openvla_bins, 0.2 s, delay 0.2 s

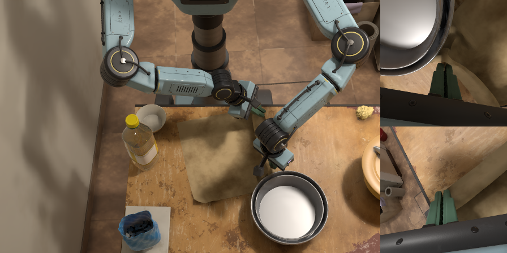R 224 -45 1578, 64 36 67, -34 93 -17, 2. L 253 112 1494, 18 43 89, -70 -58 42, 2. Camera 1468, -7 -45 -89

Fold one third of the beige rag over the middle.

106 134 132 143 144 138 1 106 134 132 124 127 111 0
